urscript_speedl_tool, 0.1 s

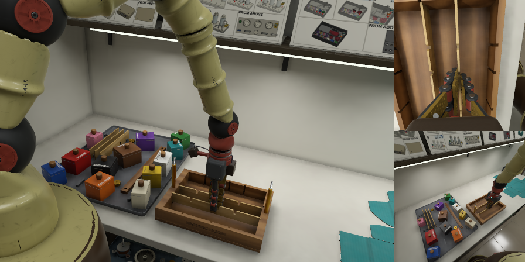R 93 627 755, 0 100 0, -34 0 -94, 3. Base. Camera 1545, 3 45 89, 100 -6 0

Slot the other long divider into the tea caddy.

speedl(in_tool([-0.002, 0.000, 0.016, 0.00, 0.00, 0.00]), a=5)
rq_move(255)
set_base([0.000, 0.000, 0.00])
